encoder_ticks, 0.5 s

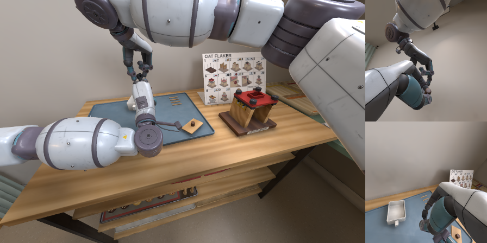R joints 143 14 -87 92 68 -102 118, 804 115 234, 16 19 -97, 76 -65 0, 18, tips 22 31 153, 23 85 155, 9 54 92. L joints 118 41 -99 128 -35 -103 107, 767 85 182, 97 5 -24, -22 -26 -94, 4, tips 22 -42 153, 24 -76 155, 9 -56 78. Torso joints 278. Camera 264 -9 399, 78 -8 -62, -11 -99 0
3679,2206,1056,3090,2818,891,3387,18,22,31,153,23,85,155,9,54,92,3388,2516,926,3508,1649,880,3271,4,22,-42,153,24,-76,155,9,-56,78,278

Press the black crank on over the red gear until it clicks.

3678,2207,1055,3088,2817,892,3385,10,21,37,153,23,81,155,8,54,93,3389,2516,926,3508,1648,880,3270,0,24,-56,149,26,-62,151,9,-56,78,278
